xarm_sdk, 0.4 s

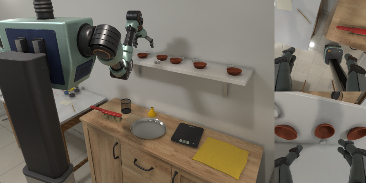R 666 -182 548, 60 -3 -80, 6 100 0, 95, tips 0 -57 145, 12 55 146, -12 55 146. L 482 336 273, 0 0 -100, 0 -100 0, 126, tips 0 75 145, 12 -74 147, -12 -74 147. Base. Camera -578 -608 834, 84 33 -43, 35 -94 -2
right.set_servo_cartesian([665.7, -181.7, 548.5, 179.8, 37.1, 176.4])
right.set_gripper_position(638)
right.move_thumb(0.0, -56.5, 145.3)
right.move_index(11.5, 55.2, 146.4)
right.move_middle(-11.5, 55.2, 146.4)
left.set_servo_cartesian([482.3, 336.4, 272.9, 179.9, 0.1, 0.0])
left.set_gripper_position(850)
left.move_thumb(0.0, 75.1, 145.4)
left.move_index(11.5, -74.1, 146.5)
left.move_middle(-11.5, -74.1, 146.5)
base.move(0.0, 0.0, 0.0)

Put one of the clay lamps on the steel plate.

right.set_servo_cartesian([680.3, -167.2, 519.5, 180.0, 32.2, 174.5])
right.set_gripper_position(639)
right.move_thumb(0.0, -56.6, 145.2)
right.move_index(11.5, 55.6, 146.4)
right.move_middle(-11.5, 55.6, 146.4)
left.set_servo_cartesian([482.1, 335.9, 273.1, 179.9, 0.1, 0.0])
base.move(-0.2, -0.1, 0.0)
